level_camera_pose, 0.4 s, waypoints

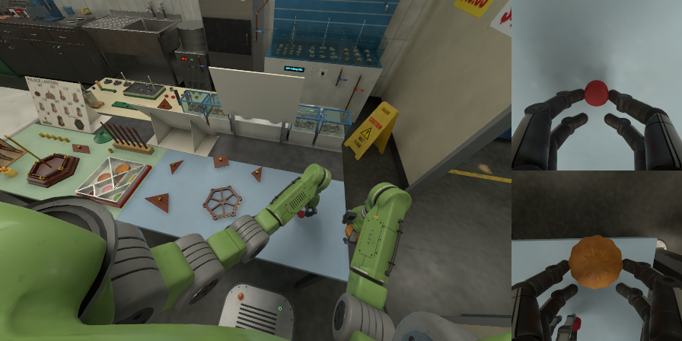R 360 690 236, 0 100 0, -23 0 -97, 66, tips 19 -42 147, 18 40 147, -18 35 146, -18 -35 146. L 207 757 358, 0 100 0, -97 0 24, 28, tips 18 21 147, 18 -23 146, -18 -20 145, -18 19 146. Base. Camera 1660, 0 79 61, 100 0 0
R590673309500600500477500403066t500500500i500500500m500500500r500500500 L552689339500600500403500524028t500500500i500500500m500500500r500500500 B500500500

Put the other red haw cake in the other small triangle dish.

R590673309500600500477500403051t500504500i500496500 L541683334500600500403500524013t500497500i500504499m500499500r500501500
